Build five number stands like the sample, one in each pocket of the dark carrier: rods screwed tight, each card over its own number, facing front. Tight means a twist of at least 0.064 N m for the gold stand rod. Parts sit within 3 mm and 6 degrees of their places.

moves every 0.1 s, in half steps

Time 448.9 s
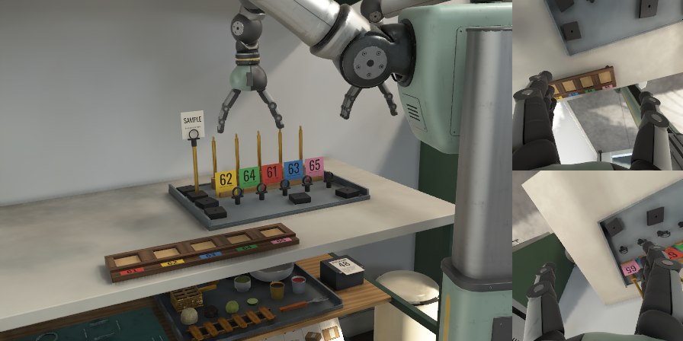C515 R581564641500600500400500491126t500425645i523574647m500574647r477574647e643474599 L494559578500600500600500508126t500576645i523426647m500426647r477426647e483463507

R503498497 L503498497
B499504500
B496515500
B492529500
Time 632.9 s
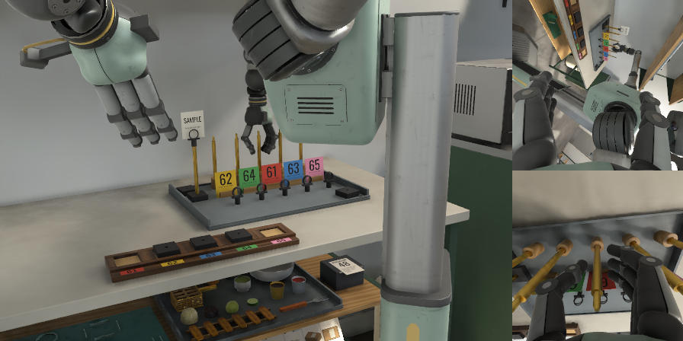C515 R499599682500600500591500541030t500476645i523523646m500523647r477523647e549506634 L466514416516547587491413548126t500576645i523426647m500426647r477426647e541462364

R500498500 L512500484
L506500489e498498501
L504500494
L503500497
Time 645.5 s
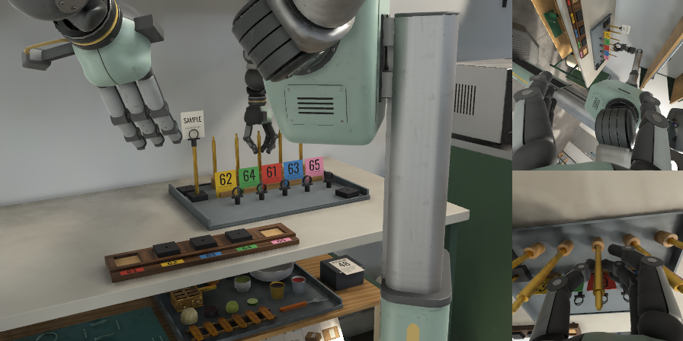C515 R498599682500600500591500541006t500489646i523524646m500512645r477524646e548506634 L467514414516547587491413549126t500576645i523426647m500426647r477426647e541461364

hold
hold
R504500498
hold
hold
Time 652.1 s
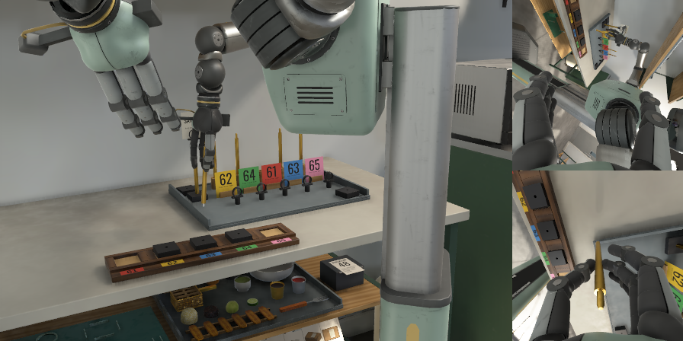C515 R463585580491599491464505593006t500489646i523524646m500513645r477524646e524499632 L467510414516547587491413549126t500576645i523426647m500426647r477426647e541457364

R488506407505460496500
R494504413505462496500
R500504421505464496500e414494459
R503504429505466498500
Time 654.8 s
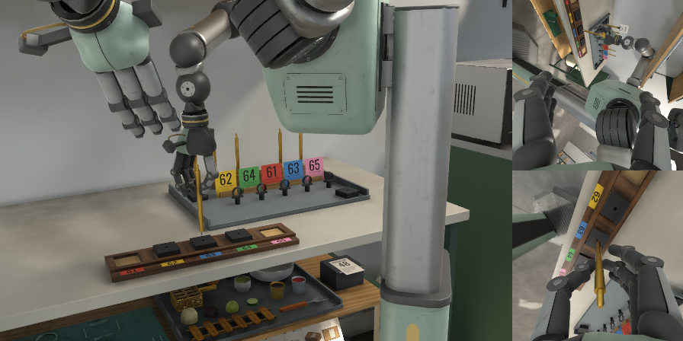C515 R464589542500600500416500555006t500490645i523524646m500513646r477524646e483495608 L467510414516547587491413549126t500576645i523426647m500426647r477426647e541456364

R504510500
R503508501e495486493
R504506500
R503502501e495482493
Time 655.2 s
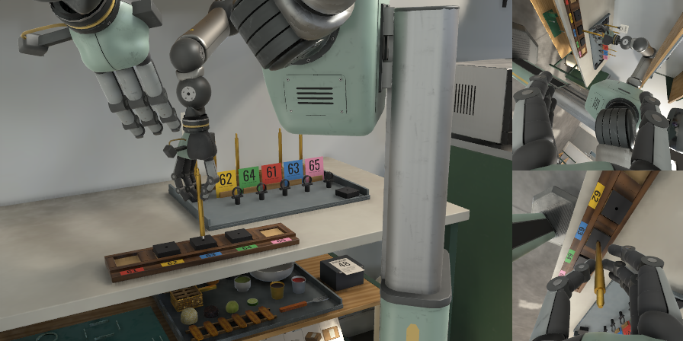C515 R464592541500600500416500555006t500490645i523524646m500513646r477524646e482493607 L467510414516547587491413549126t500576645i523426647m500426647r477426647e541457364

hold
R503500501e496482491
Le500508500
Re497482493
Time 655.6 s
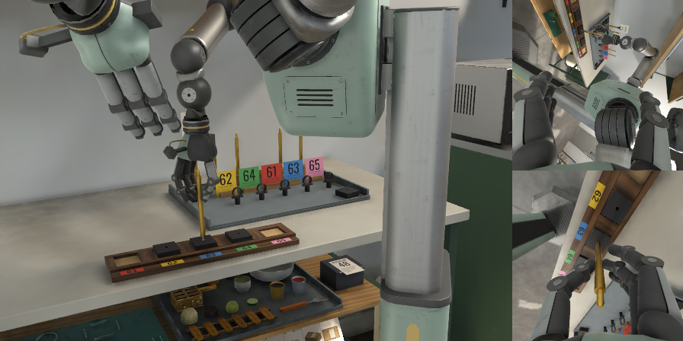C515 R464592541500600500416500555006t500490645i523524646m500513646r477524646e481489606 L467510414516547587491413549126t500576645i523426647m500426647r477426647e541458364

hold
hold
hold
hold
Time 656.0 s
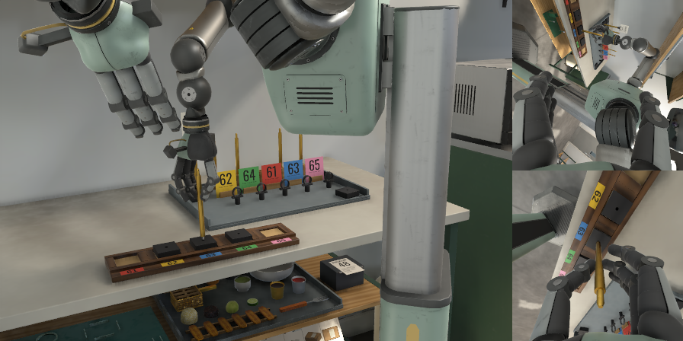C515 R464592541500600500416500555006t500490645i523524646m500513646r477524646e480488605 L467510414516547587491413549126t500576645i523426647m500426647r477426647e541457364

R502498504
R501498506 B498501500
R499498507 B497503500
R498498510 B496504500
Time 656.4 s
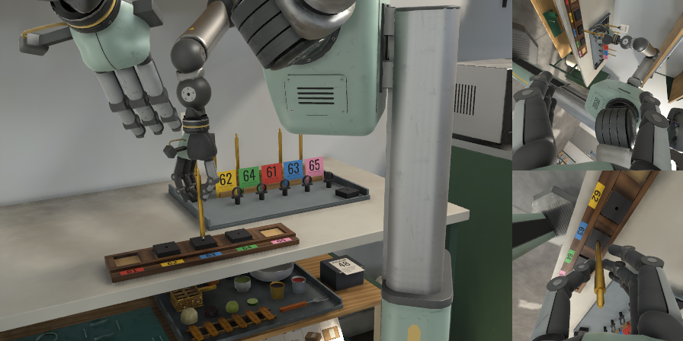C515 R464592541500600500416500555006t500490645i523524646m500513646r477524646e481488605 L468510413516547587491413549126t500576645i523426647m500426647r477426647e541457363

R496498511 B495505500
R494500516 B494506500
R495500518 B493507500
R493498518 B492507500
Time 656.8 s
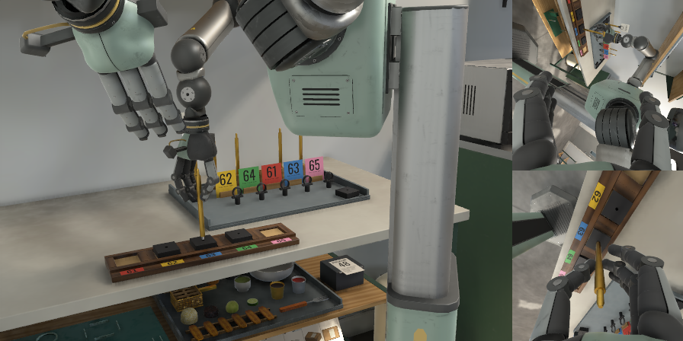C515 R464592541500600500416500555006t500490645i523524646m500513646r477524646e485488604 L469510409516547587491413549126t500576645i523426647m500426647r477426647e543457360

R490498522 B491508500
R491498524 B490508500
R489498525 B490509500
R489498525 B490510500
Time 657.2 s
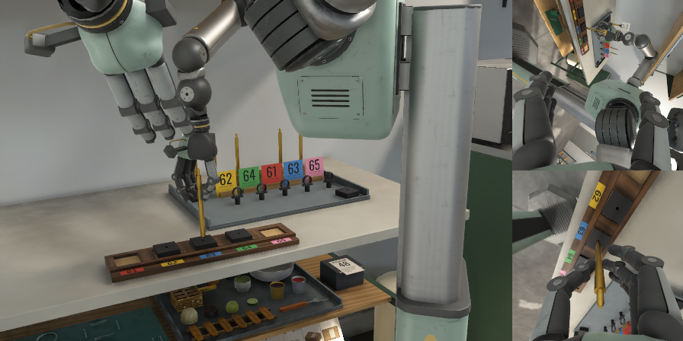C515 R464592541500600500416500555006t500490645i523524646m500513646r477524646e491487602 L472510405516547587491413549126t500576645i523426647m500426647r477426647e546457356

R487500525 B489510499
R487500525 B489510499
R488498527 B489510500
R488498527e508484503 B489510500
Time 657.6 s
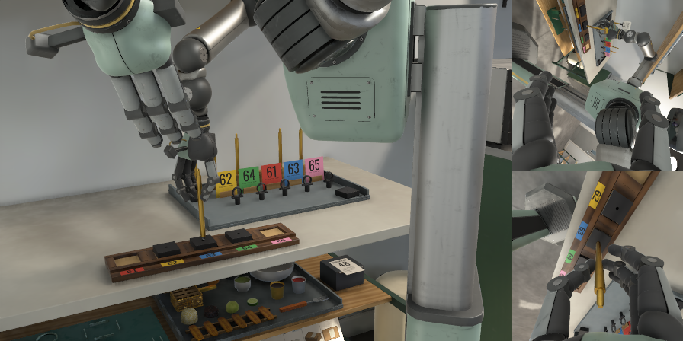C515 R465592541500600500416501555006t500490645i523524646m500513646r477524646e497487599 L475510399516547587491413549126t500576645i523426647m500426647r477426647e549457350

R489498525e497452488 B489510500
R489498525e491430475 B489509500
R488498523e490428467 B490509500
R491498524e492438466 B491509500
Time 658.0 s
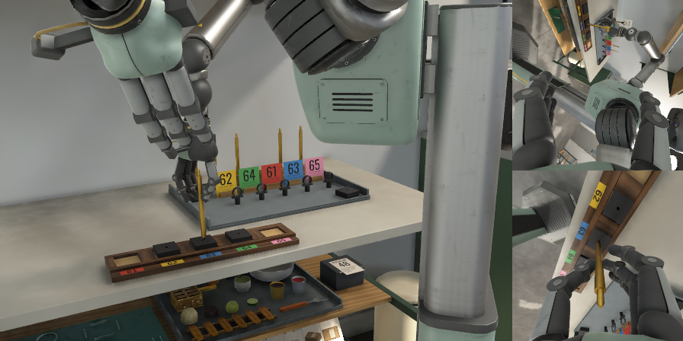C515 R465592541500600500416500555006t500490645i523524646m500513646r477524646e499475589 L479510394516547587491413549126t500576645i523426647m500426647r477426647e552457345

R490496522e492448471 B491508500
R490498522e492458473 B491507500
R494500520e493468475 B493507500
R496498517e495476478 B494506500
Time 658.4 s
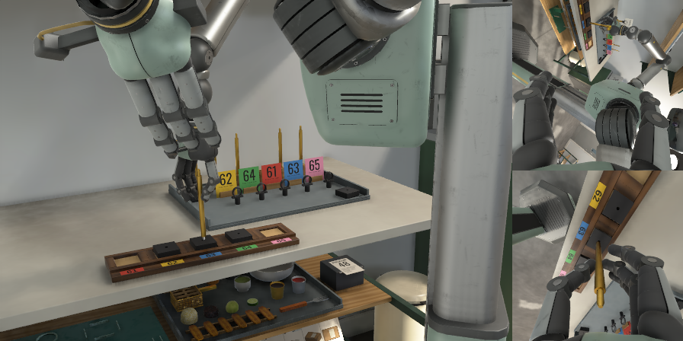C515 R465592541500600500417500555006t500490645i523524646m500513646r477524646e500465579 L481510390516547587491413549126t500576645i523426647m500426647r477426647e554457341

R495498513e495482483 B495505500
R495498509 B496503500
R499498507 B497503500
hold
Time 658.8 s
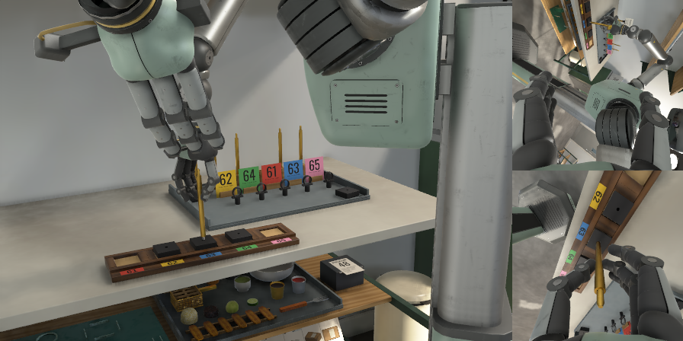C515 R465592541500600500416500555006t500490645i523524646m500513646r477524646e501462575 L482510388516547587491413549126t500576645i523426647m500426647r477426647e555457338

hold
hold
R501500502
hold
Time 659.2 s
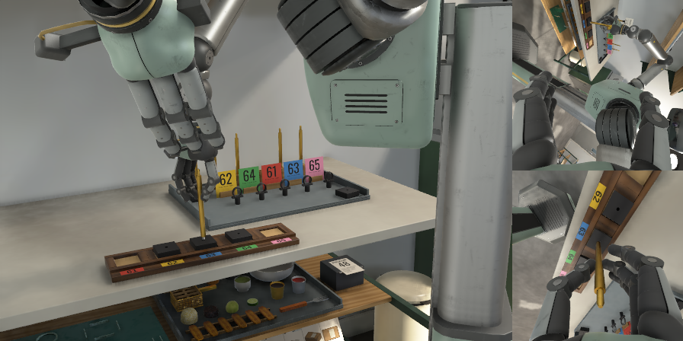C515 R465592541500600500417500555006t500490645i523524646m500513646r477524646e501462575 L482510388516547587491413549126t500576645i523426647m500426647r477426647e555457338

hold
hold
R503498501500504500500
R501498502500510500500e503512512
R501500502500516500500e508524523
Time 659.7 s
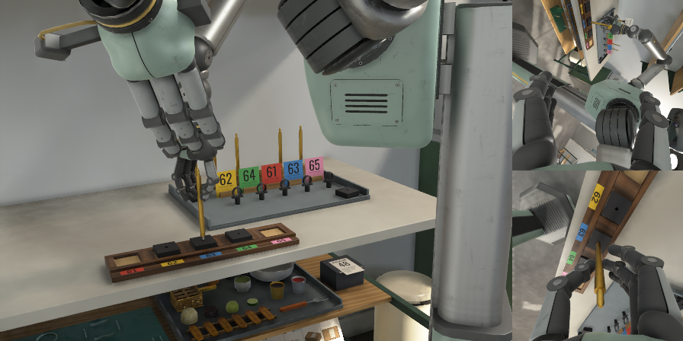C515 R464592541500600500419500559006t500490645i523524646m500513646r477524646e501463576 L482510388516547587491413549126t500576645i523426647m500426647r477426647e555456338

R503500503500524500500e509530526
R503500503500528500500e509532526
R503498503500526500500e510532524
R503498503500518500500
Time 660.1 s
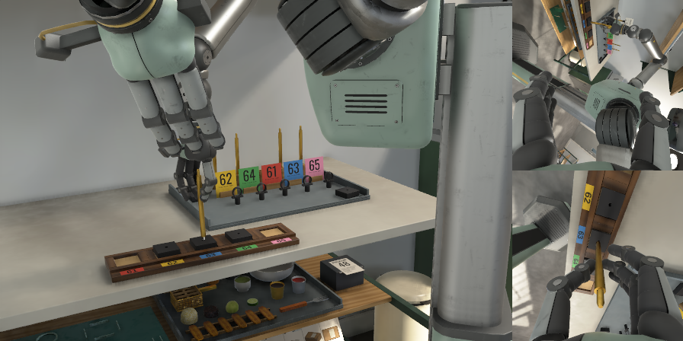C515 R465592541501600500432501573006t500490645i523524646m500513646r477524646e503470582 L482510388516547587491413549126t500576645i523426647m500426647r477426647e555457338

R501498502500512500500e506518513
hold
R500500500500502500500e502518510
hold
